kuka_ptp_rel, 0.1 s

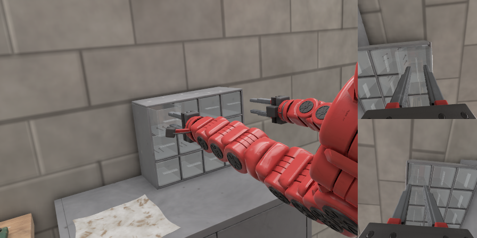R joints 17 4 -15 25 16 -10 -132, 764 -195 254, 100 0 0, 0 0 -100, 27. L joints 14 8 -20 19 -17 -4 -110, 813 94 251, 100 0 0, 0 0 100, 29. Torso joints 829. Camera 29 454 443, 88 -43 -21, -46 -88 -10

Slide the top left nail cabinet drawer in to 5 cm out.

L: PTP_REL {A1 0.79, A2 0.10, A3 -0.44, A4 -0.33, A5 -0.87, A6 0.21, A7 0.25}
